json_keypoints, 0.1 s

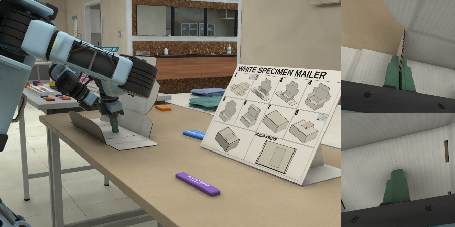R 426 -38 17, 22 16 -96, -4 -98 -18, 0. L 463 114 54, 77 -4 -64, -5 -100 0, 2. Base. Camera -199 -1355 331, 54 82 -17, 83 -55 0
{"right": {"points": [399.9, -57.4, 132.0, 426.7, -28.0, 18.3, 426.0, -47.7, 14.8]}, "left": {"points": [371.5, 117.9, 130.7, 462.9, 102.5, 53.7, 464.0, 124.6, 53.8]}, "base": [0.0, 0.0, 0.000]}

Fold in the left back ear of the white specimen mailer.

{"right": {"points": [400.4, -57.6, 122.4, 426.5, -28.4, 8.5, 425.7, -48.1, 5.0]}, "left": {"points": [365.1, 119.0, 120.8, 459.1, 102.9, 47.4, 460.4, 123.1, 47.3]}, "base": [-0.1, -0.1, 0.000]}
